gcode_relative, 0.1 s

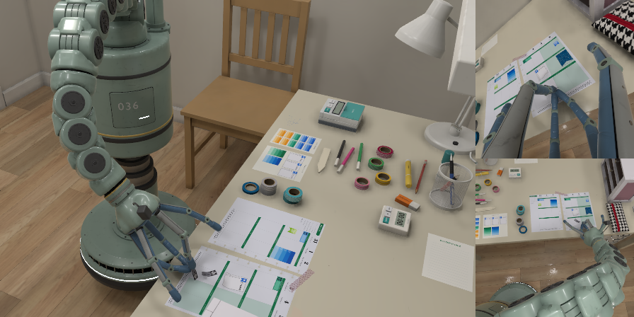R 702 -3 37, 48 53 -70, -45 -54 -72, 0, tips 0 -4 193, 103 -33 189, 4 5 192, -4 5 193, -103 -33 189. Camera 1366 -188 807, -75 32 -58, 36 93 4

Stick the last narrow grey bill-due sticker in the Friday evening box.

G91 G1 X1.0 Y1.5 Z-6.5 A-0.9 B0.8 C0.1 S6.1
